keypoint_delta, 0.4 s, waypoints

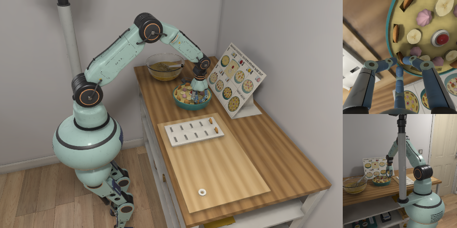R 150 849 1159, 0 100 4, 72 -2 70, 15, tips 0 -15 146, 14 8 147, -13 7 146. Base. Camera 921, 0 63 77, 100 0 0

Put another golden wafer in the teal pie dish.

R509468471490499505510500493t500499501i500500500m499501500 B500500500
